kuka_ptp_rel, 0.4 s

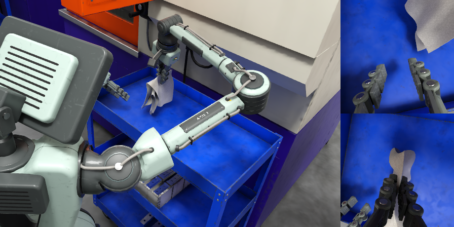R joints 127 59 -114 98 98 -80 83, 602 -318 882, 33 2 -94, -68 -69 -25, 3. L joints 72 12 -64 91 66 -72 32, 599 -169 800, 29 -58 -76, -68 -69 26, 40. Torso joints 203. Camera -370 -254 1450, 80 -9 -60, -4 -99 10

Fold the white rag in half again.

R: PTP_REL {A1 -0.50, A2 9.74, A3 0.51, A4 5.56, A5 -2.21, A6 4.28, A7 -1.74}
R: GRIP(0.0)
